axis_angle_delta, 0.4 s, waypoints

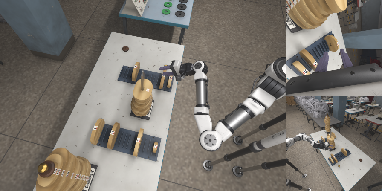R 724 -105 231, 84 -11 -54, 53 -9 84, 36. Base. Camera 690 527 1057, 11 -47 -88, -97 -25 1

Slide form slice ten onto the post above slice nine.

position: 4.7 -5.7 -2.0; rotation: 0.08 1.00 0.01 21.7
